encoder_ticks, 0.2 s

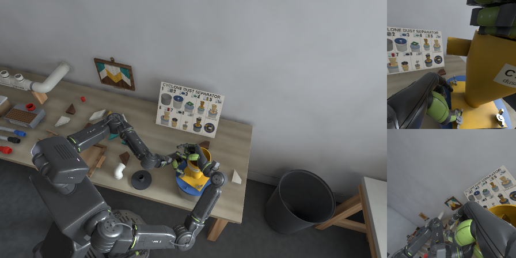R joints 54 35 -19 82 128 -80 32, 468 -131 391, -61 79 -6, 79 61 6, 5, tips 15 32 125, 15 61 126, 6 43 74, -10 40 67, -22 39 60. L joints 83 7 -90 102 29 -80 141, 507 -140 190, 30 -63 -72, -90 -44 0, 28, tips 12 -16 124, 15 -74 126, 7 -43 74, -10 -40 66, -22 -39 60. Torso joints 401. Base. Camera 71 -547 1314, 46 40 -80, 73 -68 7
2664,2443,1829,2986,3500,1143,2416,5,15,32,125,15,61,126,6,43,74,-10,40,67,-22,39,60,2992,2131,1020,3205,2376,1138,3651,28,12,-16,124,15,-74,126,7,-43,74,-10,-40,66,-22,-39,60,401,0,0,2048

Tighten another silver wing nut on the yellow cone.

2634,2438,1827,2985,3509,1149,2433,5,15,32,124,15,61,126,6,43,75,-10,40,66,-24,38,62,2990,2123,1019,3191,2374,1139,3652,13,19,-27,123,15,-73,126,7,-43,74,-10,-41,66,-21,-39,60,401,0,0,2048
